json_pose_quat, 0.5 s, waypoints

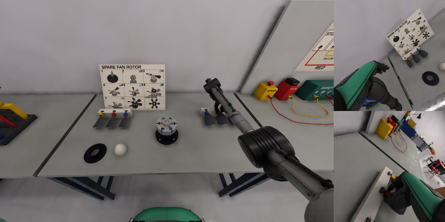R 621 -327 55, 0 0 -100, 2 -100 0, 2, tips 15 34 124, 16 58 125, 6 44 64, -10 41 57, -22 41 52. L 338 498 371, 0 0 -100, -100 0 0, 96, tips 15 12 123, 21 -106 124, 4 -106 125, -13 -107 122, -28 -104 102. Base. Head 0 39. Camera 118 0 536, 73 0 -69, 0 -100 0
{"right": {"position": [0.621, -0.327, 0.055], "rotation": [0.001, 1.000, 0.010, -0.002], "gripper": 0.002, "thumb": [0.015, 0.034, 0.124], "index": [0.016, 0.058, 0.125], "middle": [0.006, 0.044, 0.064], "ring": [-0.010, 0.041, 0.057], "little": [-0.022, 0.041, 0.052]}, "left": {"position": [0.338, 0.498, 0.371], "rotation": [0.002, 0.707, -0.707, -0.001], "gripper": 0.096, "thumb": [0.015, 0.012, 0.123], "index": [0.021, -0.106, 0.124], "middle": [0.004, -0.106, 0.125], "ring": [-0.013, -0.107, 0.122], "little": [-0.028, -0.104, 0.102]}, "base": [0.000, 0.000, 0.000], "head": [0.001, 0.681]}

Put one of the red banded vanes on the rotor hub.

{"right": {"position": [0.621, -0.327, 0.069], "gripper": 0.000, "thumb": [0.019, 0.067, 0.108], "index": [0.023, 0.025, 0.107], "middle": [0.006, 0.045, 0.062], "ring": [-0.011, 0.043, 0.056], "little": [-0.021, 0.041, 0.052]}}
